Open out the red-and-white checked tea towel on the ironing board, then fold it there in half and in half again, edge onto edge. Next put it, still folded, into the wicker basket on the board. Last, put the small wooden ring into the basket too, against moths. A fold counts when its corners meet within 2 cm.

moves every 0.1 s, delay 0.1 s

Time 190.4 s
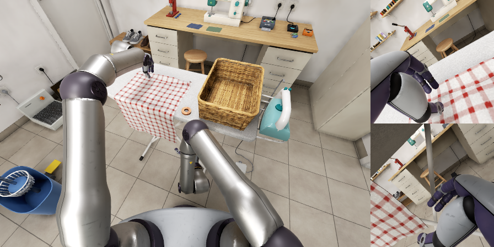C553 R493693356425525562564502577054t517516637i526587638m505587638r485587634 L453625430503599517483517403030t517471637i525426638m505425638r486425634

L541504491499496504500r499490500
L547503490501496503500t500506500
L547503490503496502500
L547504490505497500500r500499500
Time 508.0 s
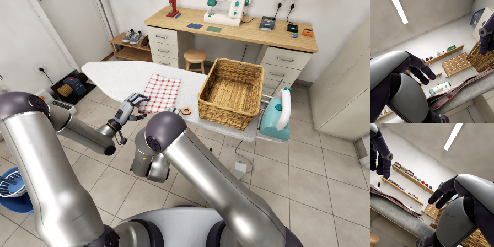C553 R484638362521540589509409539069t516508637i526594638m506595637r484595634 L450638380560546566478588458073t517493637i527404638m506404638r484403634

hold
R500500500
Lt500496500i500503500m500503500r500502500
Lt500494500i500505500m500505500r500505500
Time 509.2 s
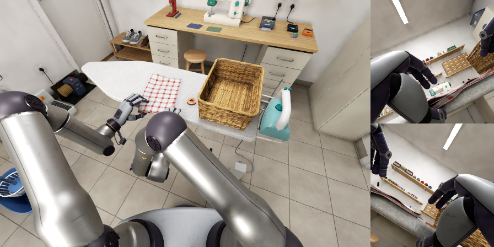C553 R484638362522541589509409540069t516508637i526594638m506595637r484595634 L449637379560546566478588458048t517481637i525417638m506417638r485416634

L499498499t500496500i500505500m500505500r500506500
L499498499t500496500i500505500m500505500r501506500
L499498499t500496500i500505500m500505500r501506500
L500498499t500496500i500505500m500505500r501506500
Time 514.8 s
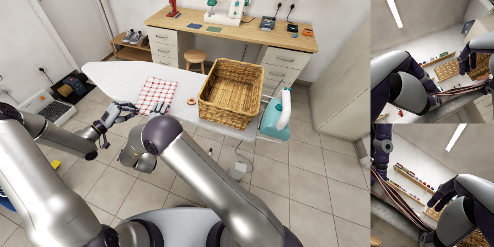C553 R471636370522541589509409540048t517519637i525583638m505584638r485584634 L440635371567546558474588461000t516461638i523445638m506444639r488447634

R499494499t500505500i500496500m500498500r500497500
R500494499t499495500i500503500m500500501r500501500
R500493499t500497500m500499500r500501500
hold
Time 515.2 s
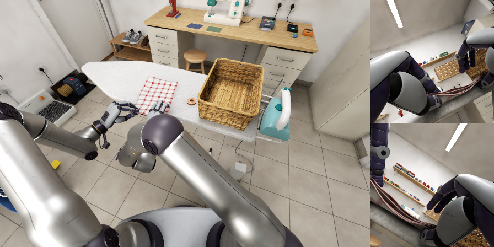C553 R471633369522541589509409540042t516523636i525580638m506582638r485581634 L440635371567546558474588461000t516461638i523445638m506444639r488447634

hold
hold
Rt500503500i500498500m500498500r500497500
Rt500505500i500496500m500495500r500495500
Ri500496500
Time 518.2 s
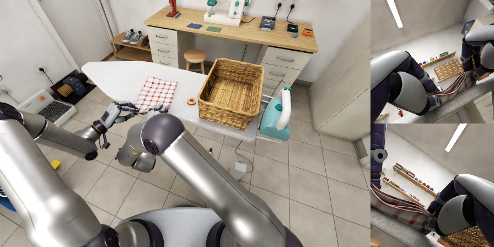C553 R470633369522541589509409540001t517541638i523559639m505558640r488553634 L440635371567546558474588461000t516461638i523445638m506444639r488447634

R500501500
hold
R500501500i498473487
hold
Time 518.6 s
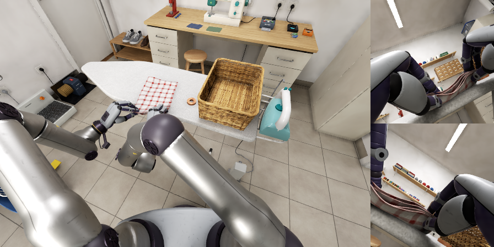C553 R470633369522541589509409540001t517541638i523559639m505558640r488553634 L440635371567546558474588461000t516461638i523445638m505444639r488447634

R500501500
Rm500482490
R500501500
hold
R500501500
R500501500
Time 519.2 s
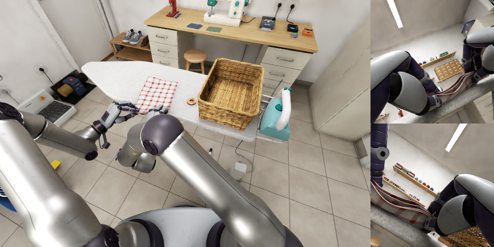C553 R470634369522541589509409540001t517541638i523559639m505557640r488553634 L440635371567546558474588461000t516461638i523445638m506444639r488447634

R500501500
R500501500
hold
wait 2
R500491502 L501491502
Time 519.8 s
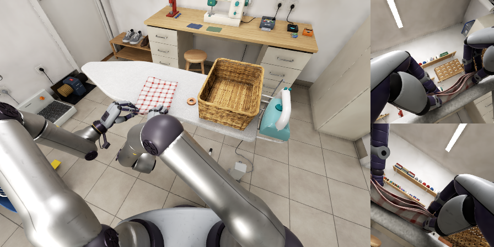C553 R470634369522541589509409540001t517541638i523559639m505557640r488553634 L440635371567546558474588461000t516461638i523445638m505444639r488447634

R501482504499500500500 L502481505
R502476505498500500500 L502475507500500501500
R501474505498500500500 L502473507
R502472505 L503471508500499501500
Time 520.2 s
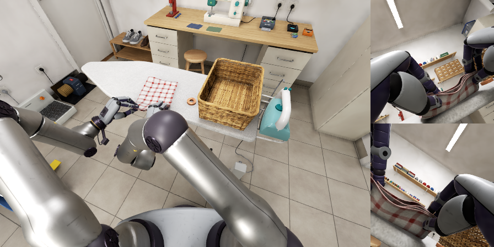C553 R471626371522542588509409541001t517541638i523559639m506557640r488553634 L441627373567546558473588461000t516461638i523445638m506444639r488447634

R502473507499500501500 L503472509
R503472509498500501500 L504470510
R504469511 L504469513501500500500
R505467514499499501500 L505466516501500501500
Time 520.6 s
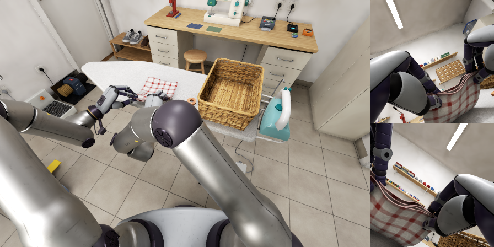C553 R472614374521545587510410543001t517541638i523559639m506557640r488553634 L442614377566547558473588461000t516461638i523445638m505444639r488447634

R505465516499499501500 L506464518501499501500
R505463517499499501500 L507461519
R505464517 L507462520
R507464517499499501500 L507462520
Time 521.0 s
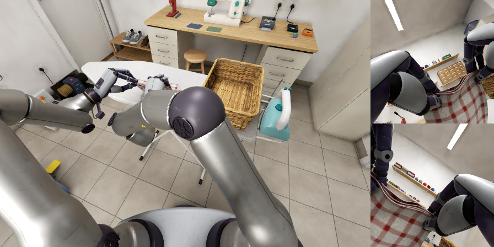C553 R474599381520546586511411545001t517541638i523559639m506557640r488553634 L445598386565547559472588461000t516461638i523445638m505444639r488447634

R508464516 L508462519501499499500
R509461517 L510460519
R511459518500499500500 L512459521
R514458518499498501500 L513458521502499500500
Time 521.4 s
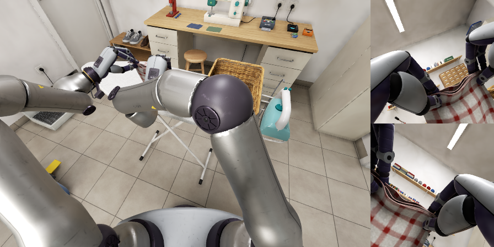C553 R477582389519547586511412546001t517541638i523559639m506557640r488553634 L449581394565546560472588462000t516461638i523445638m505444639r488447634

R514458518 L514457521502499499500
R515459516 L516457519502498499500
R518459515501499500500 L518459518502498499500
R524460511501498500500 L524461514502499499500
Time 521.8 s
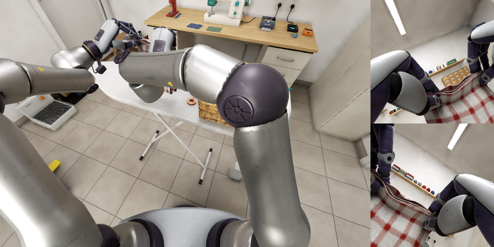C553 R484564396517548586511412547001t517541638i523559639m505557640r488553634 L456563403565545561473589463000t516461638i523445638m506444639r488447634

R530463508 L530464511502499499500
R534464505501499501500 L534464507502498499500
R535467504501498501500 L535466506502498499500
R538469502 L538469504503499498500
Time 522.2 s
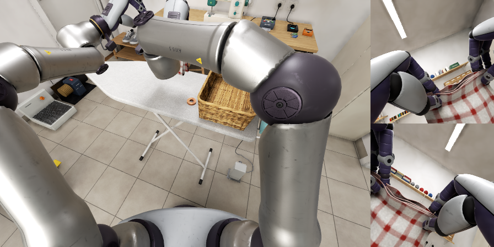C553 R497548400515548587511412546001t517541638i523559639m506557640r488553634 L469547408564543563475590464000t516461638i523445638m505444639r488447634

R540473500 L540474503
R543481498501499500500 L544481501502499499500
R547488496 L547488498502499499500
R548493495500499500500 L548494496502499499500
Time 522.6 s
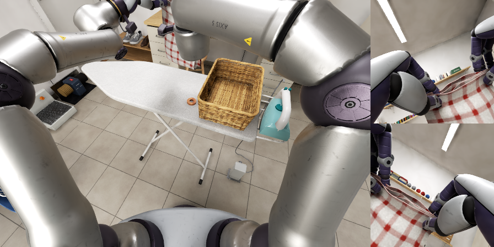C553 R515538400514547587510412546001t517541638i523559639m506557640r488553634 L487537409565540565477591467000t516461638i523445638m506444639r488447634

R549495494500499501500 L549495496502499499500
R549497495 L550497497
R548498496 L549497498
R547500498 L548501500501499500500
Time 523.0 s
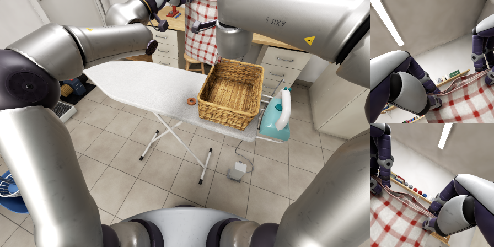C553 R536536397513547588510412546001t517541638i523559639m505557640r488553634 L509535407565538566478592468000t516461638i523445638m505444639r488447634

R545502501500499501500 L545503502
R544505502 L544505504501500500500
R544506503 L544506504501500500500
R541506503499499500500 L540506504501499500500
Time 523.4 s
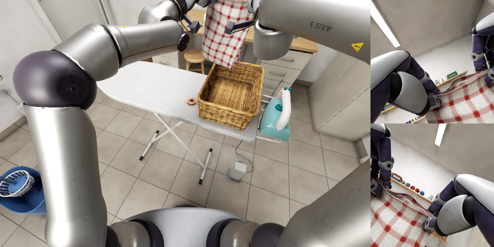C553 R556538398511547588510412546001t517541638i523559639m505557640r488553634 L529536408564537567478593469000t516461638i523445638m506444639r488447634

R537505502 L537505503501499500500
R529503501 L530504503
R521503502499501500500 L521503502
R512501501 L510501501501499499500
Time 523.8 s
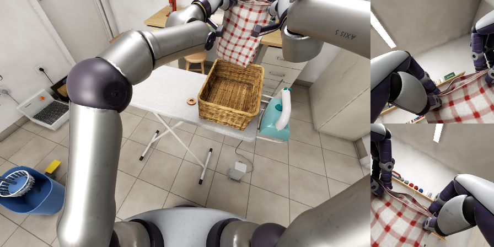C553 R570540399510548587510412547001t517541638i523559639m505557640r488553634 L543539410564537568479593470000t516461638i523445638m505444639r488447634

R504500500 L504500500
L500500500501500500500
hold
hold
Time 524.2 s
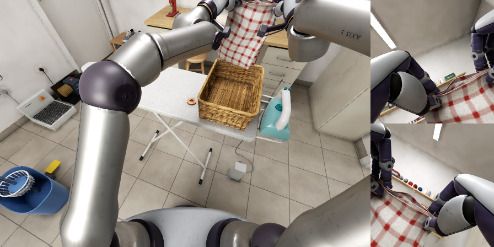C553 R572540399511548587510413547001t517541638i523559639m506557640r488553634 L545539410564536568479593471000t516461638i523445638m505444639r488447634

hold
hold
hold
hold
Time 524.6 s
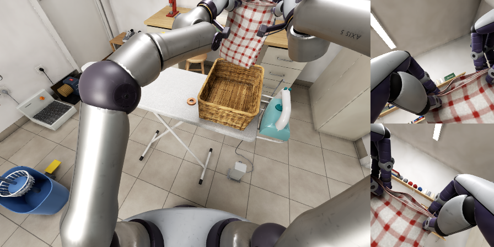C553 R572540399511548587510413547001t517541638i523559639m505557640r488553634 L545539410564536568479593471000t516461638i523445638m505444639r488447634

hold
hold
hold
hold
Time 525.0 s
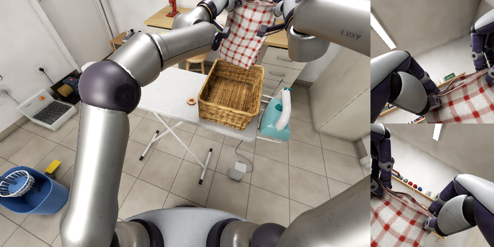C553 R572540399511548587510413547001t517541638i523559639m506557640r488553634 L545539410564536568479593471000t516461638i523445638m505444639r488447634

hold
hold
hold
hold
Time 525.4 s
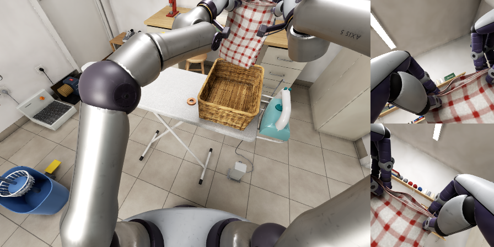C553 R572540399511548587510413547001t517541638i523559639m506557640r488553634 L545539410564536568479593471000t516461638i523445638m505444639r488447634

hold
hold
hold
hold
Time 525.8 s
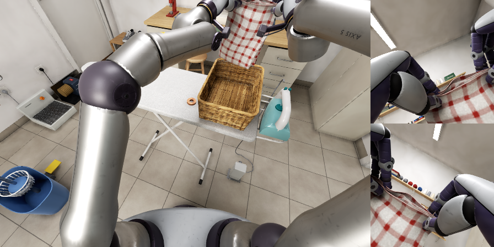C553 R572540399511548587510413547001t517541638i523559639m506557640r488553634 L545539410564536568479593471000t516461638i523445638m505444639r488447634

hold
R502507503499499501500 L501508503499500501500
R504514507498499501500 L503517505
R505520510497500500500 L504524507498500501500
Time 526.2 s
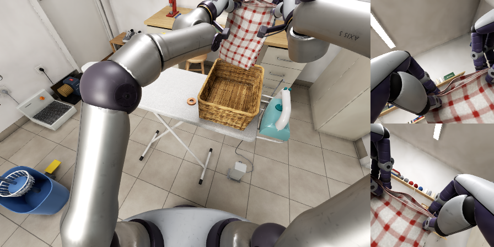C553 R573543400510550586511413549001t517541638i523559639m506557640r488553634 L546542411564537568478593470000t516461638i523445638m505444639r488447634

R504522509497500500500 L505526507498500501500
R504523510497500501500 L504526508498500502500
R505524510496500501500 L504527508498499502500
R504525510496500501500 L504526509498499502500
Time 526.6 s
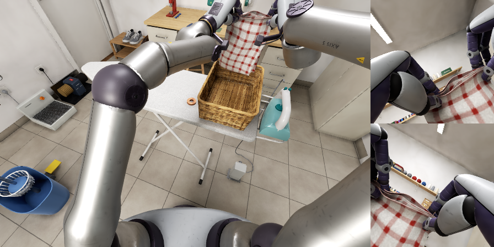C553 R575553405509554584512416553001t517541638i523559639m506557640r488553634 L547554414562540567476591467000t516461638i523445638m505444639r488447634

R504525509496501501500 L505526510498499502500
R504526510496501501500 L504526511497499502500
R504523510496500501500 L504524510497500502500
R504520510 L504520510498500502500
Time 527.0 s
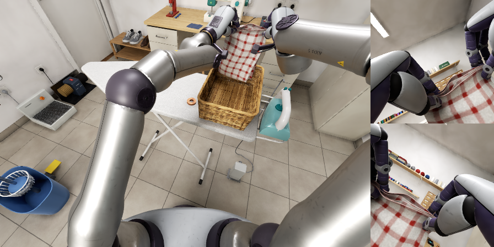C553 R576564409509559580513420558001t517541638i523559639m506557640r488553634 L549565418561545566474589463000t516461638i523445638m506444639r488447634

R504516510498500500500 L504516510
R504514510498500500500 L504513510499499501500
R504513511498500501500 L504513511
R504512510498500501500 L504512510499500501500
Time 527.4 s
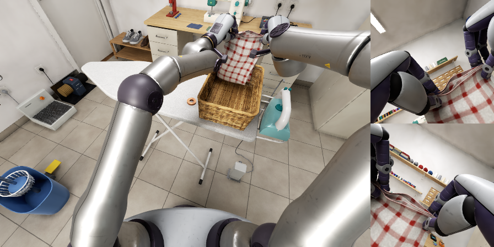C553 R578571413509561578513421560001t517541638i523559639m506557640r488553634 L551571423559547565473588461000t516461638i523445638m505444639r488447634

R503511509 L503511510499500501500
R502507506499500500500 L502507506
hold
L500499500500500500500
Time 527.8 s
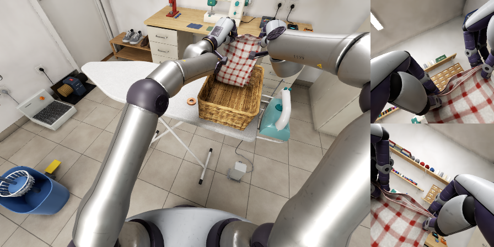C553 R579574416508563577514422562001t517541638i523559639m505557640r488553634 L552575425559548565472587460000t516461638i523445638m505444639r488447634

hold
hold
hold
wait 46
R498505494498499501500 L499506495499499501500
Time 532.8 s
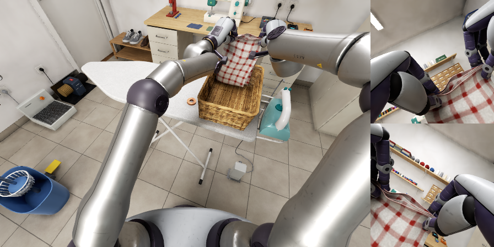C553 R579574416508563577514422562001t517541638i523559639m506557640r488553634 L552574425559548565472587460000t516461638i523445638m505444639r488447634

R496509489497499501500 L497510489498499502500
R495508484496499501500 L496508484498498503500
R493507481495498502500 L493506482498496504500
R492506479496497502500 L493506479497496504500
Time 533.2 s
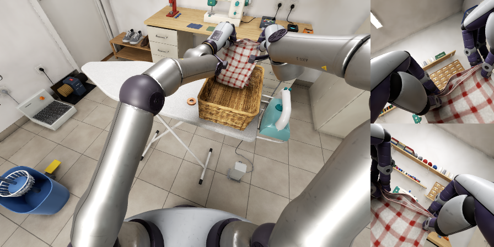C553 R577577409506567574514426566001t517540638i523559639m506557640r488553634 L550578419555552565470585457000t516461638i523445638m505444639r488447634

R492507480496498501500 L492508480497497503500
R493507481496499501500 L493508480497498503500
R493508481495499501500 L493508481497498504500
R494510481495499502500 L493510481496498504500
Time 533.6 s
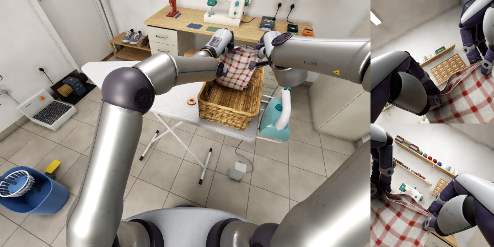C553 R573581401503571570514430571001t517540638i523559639m506557640r488553634 L546582410550557565468582453000t516461638i523445638m505444639r488447634

R494512483495499503500 L494512483496499504500
R493513483495498503500 L494512483497499504500
R494512483495499503500 L494512484497499504500
R494513483495500503500 L493512484497498504500
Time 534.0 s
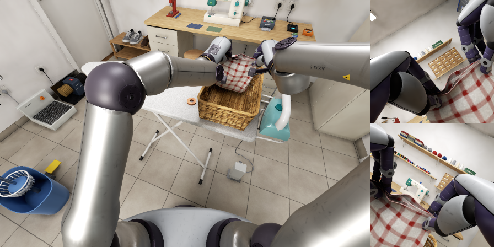C553 R570586393499576565515436575001t517540638i523559639m506557640r488553634 L544587403546562564465578448000t516461638i523445638m505444639r488447634

R494514484494500503500t505547475 L494515484497498505500
R494514484494501503500 L495515484497499505500
R495514485494501503500 L494515485497499504500
R494515486494501503500 L494514485497498504500
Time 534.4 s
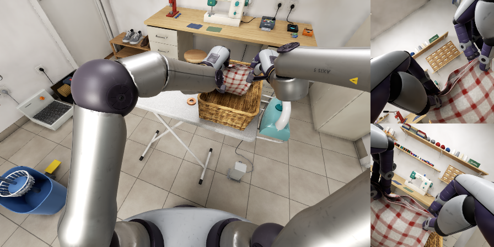C553 R567592386496581558519443580001t517540638i523559639m506557640r488553634 L541593395540568562462574444000t516461638i523445638m505444639r488447634

R495514486494502503500 L495514486497498504500
R496513488494503503500 L496513488498498504500
R497511491493503502500 L497511490498498504500
R497510493493503502500 L498509492497497504500
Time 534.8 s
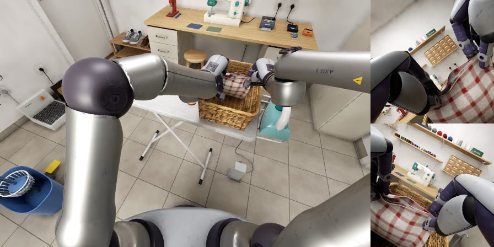C553 R565598381495586551524451584001t517540638i523559639m506557640r488553634 L539599390534572561459570441000t516461638i523445638m505444639r488447634

R497509493493503502500 L497509492497497504500
R497509492493503502500 L497509492497497504500
R497508493494502503500 L497509493498498504500
R498508494494502503500 L498509494498498504500
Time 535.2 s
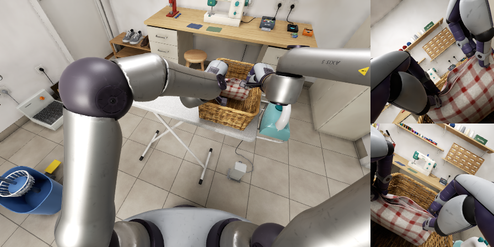C553 R564602377494590543530461587001t517540638i523558639m506557640r488553634 L537603387528575559458565437000t516461638i523445638m505444639r488447634

R499507495494502503500 L498507494498498503500
R499504497 L499504496
hold
R500501499
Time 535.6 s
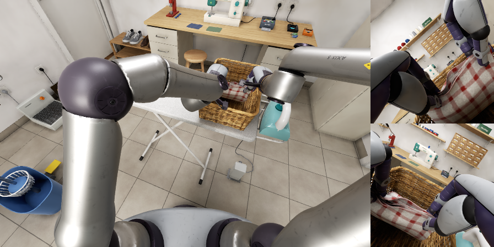C553 R563604376492592538532466588001t517540638i523558639m506557640r488553634 L537605385525577559458563435000t516461638i523445638m505444639r488447634

hold
hold
hold
hold
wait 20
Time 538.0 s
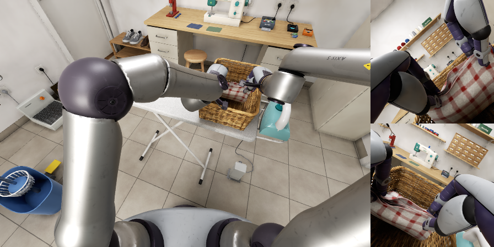C553 R563604376492592538532466588001t517540638i523558639m506557640r488553634 L537605385525577558458563435000t516461638i523445638m505444639r488447634

hold
hold
R499503498496501500500 L499503499498498502500
R498506496493501501500 L499507497496497504500
R498508495492501502500 L499509496495497505500
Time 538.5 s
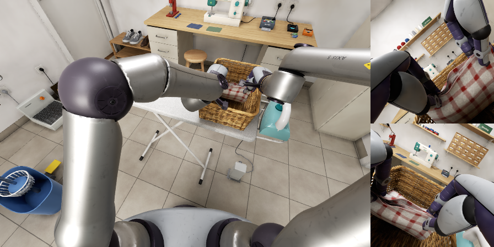C553 R563605375493593535533469589001t517540638i523558639m506557640r488553634 L536606384523579557458561433000t516461638i523445638m505444639r488447634

R499508495491500502500 L499508495495498505500
R498509495491500503500 L498508495494498505500
R499509495491499504500 L498508495494499504500
R498509495491499504500 L498509495493499503500
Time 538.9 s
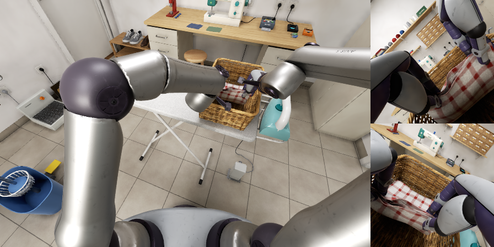C553 R562609372489597523534482592001t517540638i523558639m505557640r488553634 L536610382515584551456552427000t516461638i523445638m505444639r488447634

R499508496491498504500 L499508496493499503500
R499507497493498503500 L498507497494500504500
R500506498494497503500 L499506498495500505500
R499505498495497502500 L499506498495500505500
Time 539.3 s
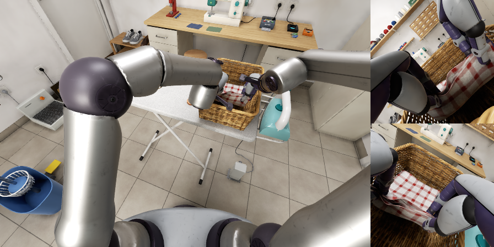C553 R561613370484598511532495595001t517540638i523558639m505556640r488553634 L535613380510589544454543422000t516461638i523445638m506444639r488447634

R500505498495497502500 L500506499495501505500
R499505498496497502500 L498505499494501505500
R500506498496497502500 L499505499494502504500
R500506498496498501500 L499506499493502503500
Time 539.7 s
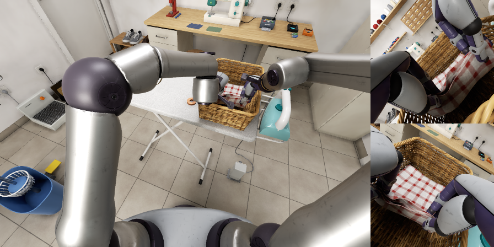C553 R561615369481598504528502596001t517540638i523558639m505556640r488553634 L534615379504593536451533420000t516461638i523445638m505444639r488447634

R500506498496499501500 L499507500493502503500
R499506498495499501500 L498507499493503503500
R499507498495499500500 L499508499492503502500
R499511499493499500500 L499510500491502502500
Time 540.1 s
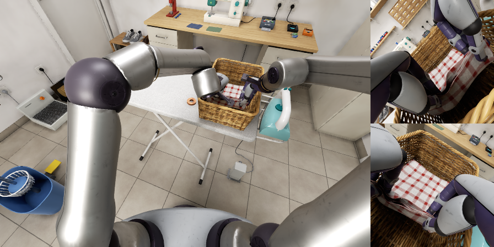C553 R560618368480598496526509596001t517540638i523558639m506556640r488553634 L534618378501596526446523419000t516461638i523445638m506444639r488447634

R500513499492499501500 L499513499491501502500
R500513499492499501500 L499514500492501502500
R500510499493499501500 L499511500493501502500
R499506500 L499507500
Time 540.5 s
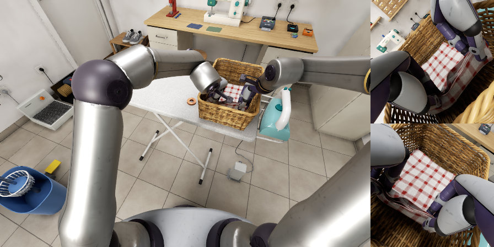C553 R560623367479597485524520595001t517540638i523558639m505556640r488553634 L534623377499599514444511418000t516461638i523445638m506444639r488447634

hold
R500500500
hold
Rt506547476 Lm500515491
Rt504535484i499483492m500491494r500505501 Lt504467485i499516492m500507494r500495501
Rt501509495i500504499m500507498r499515501 Lt501490495i500497498m500493497r499485501
